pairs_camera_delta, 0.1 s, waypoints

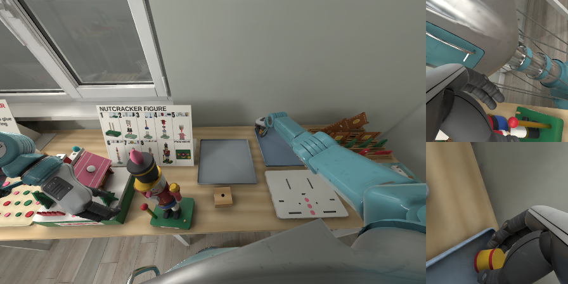R 297 -63 861, 31 53 79, -39 -69 61, 27, tips 15 25 125, 24 66 126, 7 68 125. L -281 163 381, 23 47 85, -77 -45 45, 50, tips 15 -14 124, 24 -79 125, 7 -79 125. Base. Head -16 48. Camera 624, 0 -67 -74

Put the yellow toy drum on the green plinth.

R: position x=+0 y=-3 z=-3 rotation rx=+0.2 ry=-0.3 rz=-0.2 grip=-17 thumb thumb_x=+1 thumb_y=+13 thumb_z=-3 index index_x=-1 index_y=-6 index_z=-1 middle middle_x=-1 middle_y=-5 middle_z=-1 | L: position x=+0 y=+0 z=+0 grip=+1 thumb thumb_x=+0 thumb_y=+1 thumb_z=+0 index index_x=+0 index_y=+0 index_z=+0 | base forward=+0 left=-1 turn_left=+0.0 | head pan=+0.7 tilt=-0.4
